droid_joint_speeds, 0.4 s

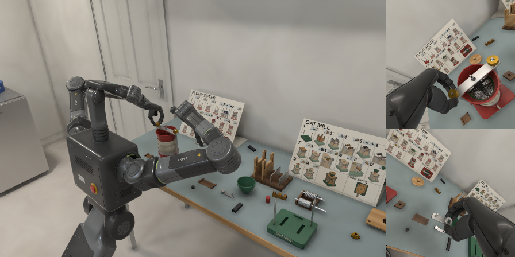R joints 131 58 -96 130 -95 86 -106, 395 -199 283, 0 0 -100, 100 -4 0, 15, tips 15 33 124, 24 63 125, 5 62 125, -10 43 56, -22 42 51. L joints 141 54 -121 124 82 -64 66, 446 196 245, 2 -1 -100, -100 10 -2, 19, tips 16 -29 124, 24 -63 125, 6 -63 125, -10 -42 57, -22 -41 51. Torso joints 263. Base. Camera -492 -1056 991, 62 64 -46, 70 -71 -6

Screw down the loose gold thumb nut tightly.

[0.00, 0.00, 0.00, 0.00, 0.00, 0.00, 0.00, 1.00, 0.000, 0.000, 0.000, 0.000, 0.000, 0.000, 0.000, 0.000, 0.000, 0.000, 0.000, 0.000, 0.000, 0.000, 0.000, -0.34, 0.27, 0.29, -0.37, 0.96, 0.34, -2.26, 0.95, 0.000, 0.000, 0.000, 0.000, 0.000, 0.000, 0.000, 0.000, 0.000, 0.000, -0.003, -0.003, 0.000, 0.000, 0.000, -0.002, 0.000, 0.000, 0.000]
